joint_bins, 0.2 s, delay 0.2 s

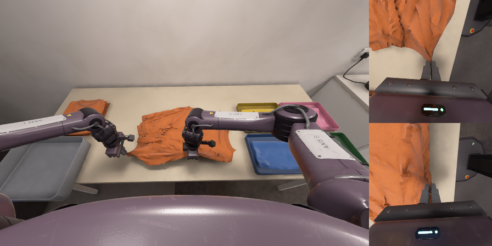R joints 68 20 -100 93 -73 -22 72, 391 -46 120, 1 0 -100, -100 0 -1, 5. L joints 81 65 -114 104 -59 -11 37, 397 311 137, 0 0 -100, -100 0 0, 2. Torso joints 890. Base. Head 0 55. Camera 127 -14 794, 57 1 -82, 0 -100 -1

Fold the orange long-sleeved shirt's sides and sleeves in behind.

132 129 131 134 122 131 133 15 134 132 130 133 121 130 130 10 118 128 128 128 128 128
